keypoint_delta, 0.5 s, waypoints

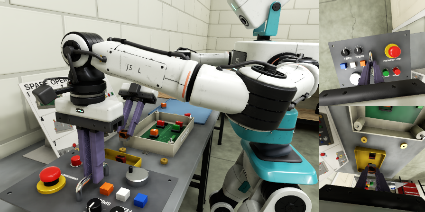R -102 288 639, -25 77 -59, 92 -1 -39, 27. L -131 279 390, 0 100 0, -92 0 38, 12. Base. Camera 407, 1 30 96, 100 -3 0

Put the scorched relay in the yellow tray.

R475563449522499490474500511 L501497500510500496488500505 B500500500
